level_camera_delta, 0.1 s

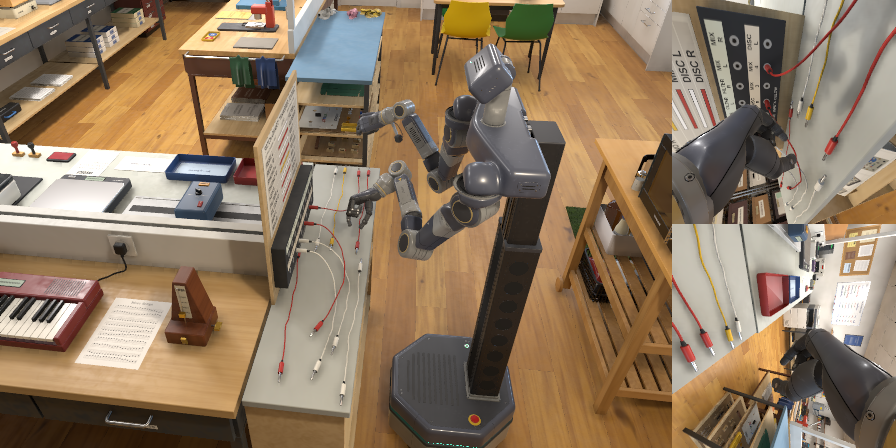R 111 1030 1957, -15 71 69, -98 0 -22, 12, tips 15 28 125, 15 66 125, 6 43 74, -10 40 66, -21 39 60. L 62 1126 1465, -24 70 -67, 95 4 -30, 13, tips 16 -27 124, 15 -67 125, 6 -43 74, -9 -40 66, -21 -39 59. Base. Camera 1222, 0 61 79, 100 1 0

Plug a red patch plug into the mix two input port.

R500500500500500500499t500500500i500500500m500501500l501500499 L506530500501488505501t500500500i500500500m500500500r500500500l500500499 B500500500
